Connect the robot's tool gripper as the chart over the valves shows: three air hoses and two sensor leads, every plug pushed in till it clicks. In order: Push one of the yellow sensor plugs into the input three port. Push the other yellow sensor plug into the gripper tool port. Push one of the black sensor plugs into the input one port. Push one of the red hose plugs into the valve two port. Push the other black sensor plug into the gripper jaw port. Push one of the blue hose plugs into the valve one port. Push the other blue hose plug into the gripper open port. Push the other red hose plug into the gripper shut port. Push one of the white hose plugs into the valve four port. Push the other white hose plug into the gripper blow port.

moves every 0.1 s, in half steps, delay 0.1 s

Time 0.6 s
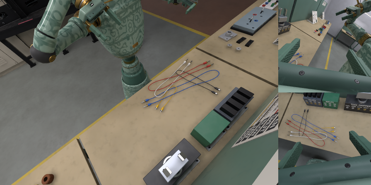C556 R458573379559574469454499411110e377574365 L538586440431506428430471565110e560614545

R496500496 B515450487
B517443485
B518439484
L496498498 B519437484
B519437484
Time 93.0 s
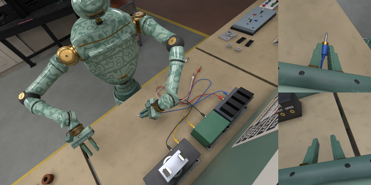C556 R414665275546564439420500440028e324621341 L471677326423564497496500600014e528606389

B504452429
B504454432
B503460440
B503467451
B503475464
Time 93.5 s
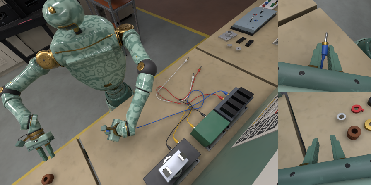C556 R347665271528564429407500463028e281621357 L415677304426565518523499597014e491606352

B502485478
hold
hold
hold
hold
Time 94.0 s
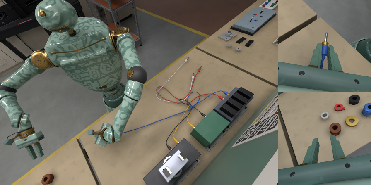C556 R334665272524564427405500468028e270621363 L404676301427564522529500596014e478606343

hold
hold
hold
hold
hold
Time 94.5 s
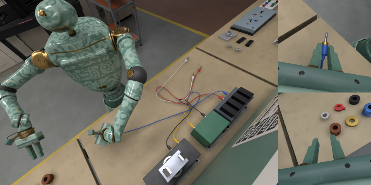C556 R334665272524564427405500468028e270621363 L404676301427564522528500596014e479606343

L506500496500492500500
L512500491500482500500
L519500487500474500500
L523500485500468500500
L527500481500464500500
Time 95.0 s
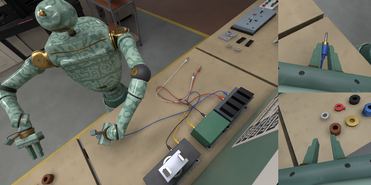C556 R334665272524564427405500468028e270621363 L407677299424565511514500599014e483605344

L527500479498464500500
L529502479498462500500
L529502481500462500500
L531502481500462502500
L531502479500462500500
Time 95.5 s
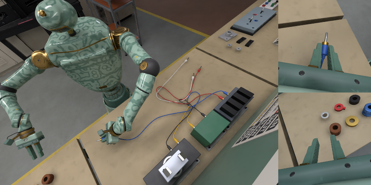C556 R334665272524564427405500468028e270621363 L414678293425564484479500598014e493603349

L531502479500462500500
L531502481500462500500
L531500481498462500500
L533502482498462500500
L533502482500462500500
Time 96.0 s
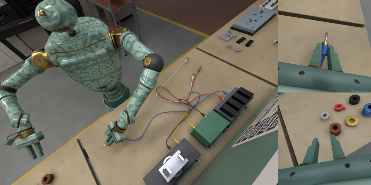C556 R334665272524564427405500468028e270621363 L423678287436564458445500584014e498599351

L533502482500462500500
L533502482500462500500
L533502482500462500500e494490498
L533502484500462498500e492494496
L535502484500462498500e496498498
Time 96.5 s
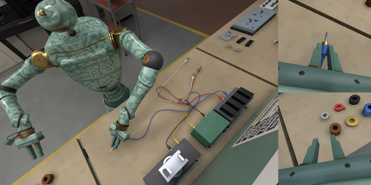C556 R334665272524564427405500468028e270621363 L432679282454564438419499559014e498595352

L535502484500462500500e502510500
L535500484498462500500e508522502
L535502484498462500500e512532505
L535502484500462500500e514538507
L535502486500462500500e506536502
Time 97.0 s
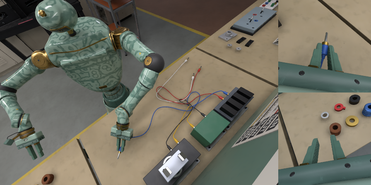C556 R334665272524564427405500468028e270622363 L441680277479564426404500527014e499599352

L537502488500462500500e496526498
L537502486500462500500
L537504486500462498500
L537506486500460498500
L537504484498462500500
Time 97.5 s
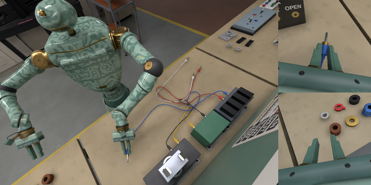C556 R334665272524564427405500468028e270621363 L451681273507565424400500491014e498606351

L537506482498462500500
L539508482500462500500
L539510482500462500500
L539510478500462500500
L537514478500466498500
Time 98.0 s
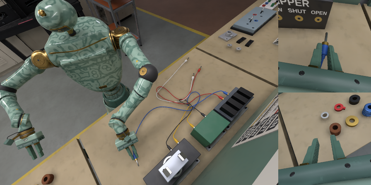C556 R334665272524564427405500468028e270621363 L462684268533564431410500457014e491610348

L533514480500472498500
L525514481500480500500
L519510483498486500500
L510506490498492500500
hold
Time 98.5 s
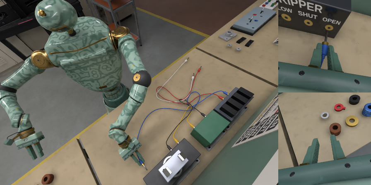C556 R334665272524564427405500468028e270621363 L469687262547564439421500439014e483616345

hold
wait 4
L498498500
hold
hold
L500500502
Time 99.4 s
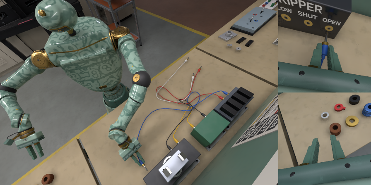C556 R334665272524564427405500468028e270621363 L469688262547564439421500438014e482616345

hold
L502498498
L502498492500502500500
L505498488500504500500
L507498488
L509498488
L511498488
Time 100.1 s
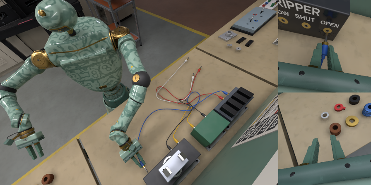C556 R334665272524564427405500468028e270621363 L470688260546564439420500440014e482617345

L513500487
L515500485
L515500485
L515500483
L517500481
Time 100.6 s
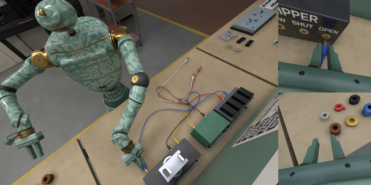C556 R334665272524564427405500468028e270621363 L473688256546564439420500440014e480618345

L517500483
L519500479
L521500477
L515500485
hold
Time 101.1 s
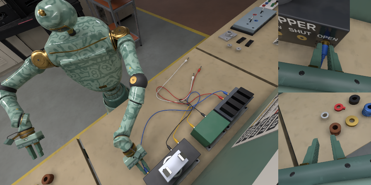C556 R334665272524564427405500468028e270621363 L475688253546565439420500439014e478619344

hold
hold
L506498496
L500498502e502490498
L500498504
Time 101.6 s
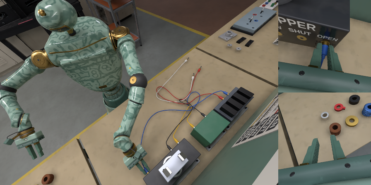C556 R334665272524564427405500468028e270621363 L475688253546565439420500440014e478619344

hold
hold
hold
L500498504500498498514
hold
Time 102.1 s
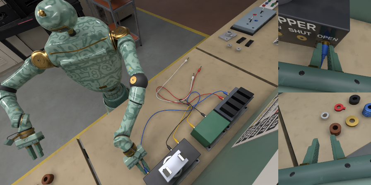C556 R334665272524564427405500468028e270621363 L475688253546564439420500440014e478618344

L498498502500500500500
hold
L498496502
L489484514500502500500
L483470527500506500500
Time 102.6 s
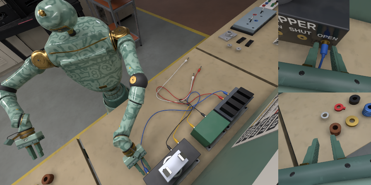C556 R334665272524564427405500468028e270621363 L474687253546564439420500440028e478618344

L484458543500512500500
L493452556500516500500
L515454567500520500500
L537462574502524500500
L553470577502526500500
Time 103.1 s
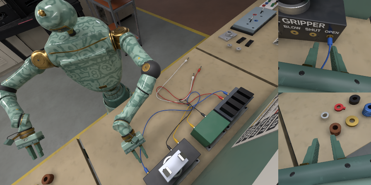C556 R334665272524564427405500468028e270621363 L474676267537564432412500452028e495607349

L561476575500526500500e598466581
L565478573500526500500e592474592
L563478575502526500500e589496606
L565478575502526500500e583504620
L563480573500526500500e568508623
